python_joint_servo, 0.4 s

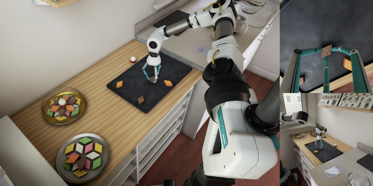R joints 47 104 -82 93 -81 55 -7, 275 -628 20, 0 0 -100, -99 12 0, 33, tips 0 -23 199, 22 14 199, -17 10 198. Torso joints 436. Base. Camera 243 302 915, 8 -66 -74, -99 -12 0
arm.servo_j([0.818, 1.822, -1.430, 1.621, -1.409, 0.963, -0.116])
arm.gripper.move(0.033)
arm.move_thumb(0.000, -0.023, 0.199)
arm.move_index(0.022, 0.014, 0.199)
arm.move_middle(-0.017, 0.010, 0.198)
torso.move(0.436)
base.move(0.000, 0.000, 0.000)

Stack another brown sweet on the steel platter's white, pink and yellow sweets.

arm.servo_j([0.828, 1.855, -1.383, 1.657, -1.410, 1.019, -0.110])
arm.gripper.move(0.017)
arm.move_thumb(0.000, -0.015, 0.197)
arm.move_index(0.016, 0.005, 0.197)
arm.move_middle(-0.015, 0.008, 0.197)
